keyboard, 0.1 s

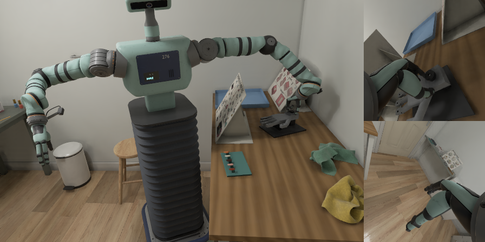R -524 453 766, 0 100 0, 27 0 -96, 81, tips 13 -10 103, 18 89 104, 3 90 105. L 555 579 1253, 0 100 0, 53 0 -85, 18, tips 12 -18 104, 13 -61 105, 5 -37 62. Base. Camera 676, -4 42 91, 100 8 0

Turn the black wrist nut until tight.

L> d11 w6
